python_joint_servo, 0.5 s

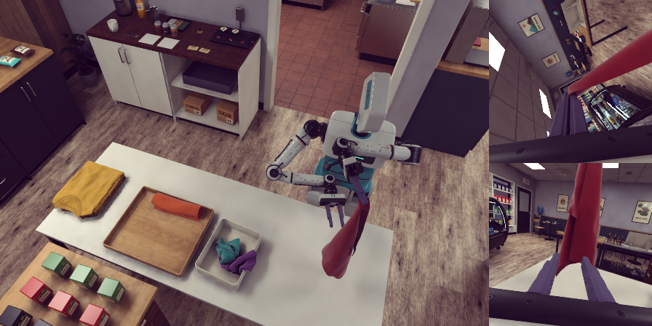R joints 55 29 -103 130 139 84 -89, 454 12 231, 93 36 -4, 36 -93 0, 45. L joints 134 -4 -98 69 51 -105 -22, 592 55 653, 84 52 -13, -27 20 -94, 2. Torso joints 404. Base. Camera 1398 -112 1721, -59 -23 -77, -36 93 -1
right.servo_j([0.955, 0.508, -1.795, 2.263, 2.429, 1.458, -1.549])
right.gripper.move(0.045)
left.servo_j([2.344, -0.071, -1.712, 1.212, 0.893, -1.832, -0.391])
left.gripper.move(0.002)
torso.move(0.404)
base.move(0.000, 0.000, 0.000)

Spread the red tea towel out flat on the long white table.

left.servo_j([2.344, -0.071, -1.713, 1.213, 0.892, -1.832, -0.390])
